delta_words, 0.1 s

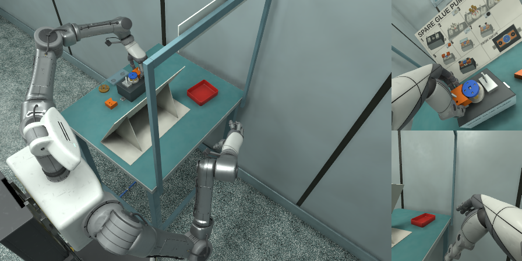R 165 1055 770, -21 70 68, 61 -45 65, 104, tips 9 -10 133, 25 112 135, 7 113 135, -11 113 131. L -235 1115 1194, 0 100 0, -80 0 60, 43, tips 14 -20 134, 26 -79 135, 7 -80 135, -11 -47 60. Base. Camera 1220, 4 80 60, 100 -5 0

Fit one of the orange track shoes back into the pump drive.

Rt500500500i500500500r500500500 L up 1 open 12t499506500i500492500m500492500r500502505 B500500500
